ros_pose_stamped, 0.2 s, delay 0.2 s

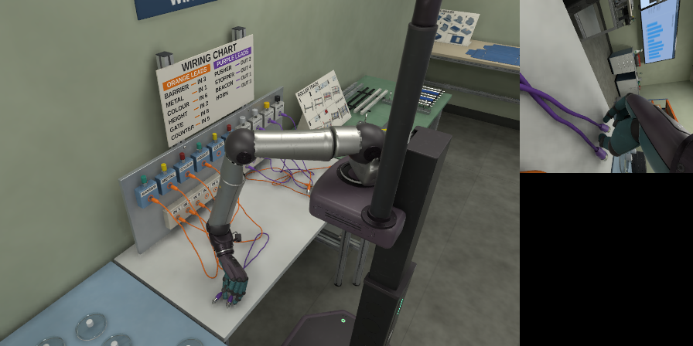R 287 364 13, -8 57 -82, -100 -3 8, 11, tips 11 29 123, 15 66 125, 6 43 74, -10 40 66, -22 39 60. Base. Camera -252 930 1055, 49 -66 -58, -81 -59 0
pose: {position: {x: 0.2869, y: 0.3645, z: 0.0125}, orientation: {x: -0.676, y: 0.672, z: 0.242, w: 0.183}}
gripper: {position: 0.0108}
thumb: {thumb_x: 0.0113, thumb_y: 0.0288, thumb_z: 0.1233}
index: {index_x: 0.0153, index_y: 0.0659, index_z: 0.1254}
middle: {middle_x: 0.0065, middle_y: 0.0434, middle_z: 0.0742}
ring: {ring_x: -0.0100, ring_y: 0.0401, ring_z: 0.0660}
little: {little_x: -0.0216, little_y: 0.0391, little_z: 0.0597}
base: {forward: 0.0000, left: 0.0000, turn_left: 0.000}

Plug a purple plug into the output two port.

pose: {position: {x: 0.2863, y: 0.3652, z: 0.0089}, orientation: {x: -0.676, y: 0.672, z: 0.242, w: 0.182}}
gripper: {position: 0.0014}
thumb: {thumb_x: 0.0151, thumb_y: 0.0360, thumb_z: 0.1223}
index: {index_x: 0.0162, index_y: 0.0560, index_z: 0.1234}
middle: {middle_x: 0.0065, middle_y: 0.0434, middle_z: 0.0712}
ring: {ring_x: -0.0100, ring_y: 0.0401, ring_z: 0.0630}
little: {little_x: -0.0206, little_y: 0.0391, little_z: 0.0567}
